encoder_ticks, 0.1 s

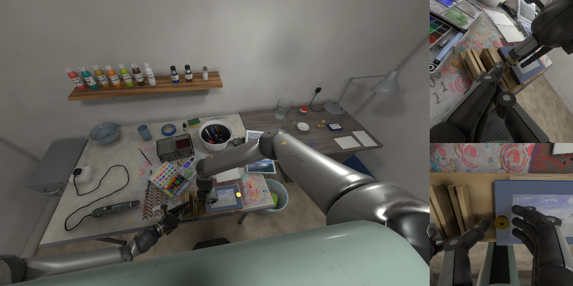R joints 65 5 -120 78 -53 -18 -111, 401 -7 47, 0 1 -100, 8 -100 -1, 36, tips 0 -28 145, 23 26 146, 0 26 147, -23 26 147. L joints 24 49 -105 93 34 3 160, 360 101 75, 56 -69 -46, -54 -72 43, 0, tips 0 -22 143, 23 -3 154, 0 -32 158, -23 -9 156. Torso joints 908. Base. Head -9 52. Camera 128 -10 888, 61 -9 -78, -15 -99 0
2789,2107,684,2936,1440,1843,784,36,0,-28,145,23,26,146,0,26,147,-23,26,147,2315,2604,854,3102,2437,2087,3872,0,0,-22,143,23,-3,154,0,-32,158,-23,-9,156,908,0,0,2048,1950,2634

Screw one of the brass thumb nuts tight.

2833,2076,608,2944,1486,1892,541,37,0,-28,145,23,26,146,0,26,147,-23,26,147,2315,2601,854,3096,2434,2086,3873,0,0,-37,132,23,-9,156,0,-15,156,-22,-28,158,907,0,0,2048,1948,2634
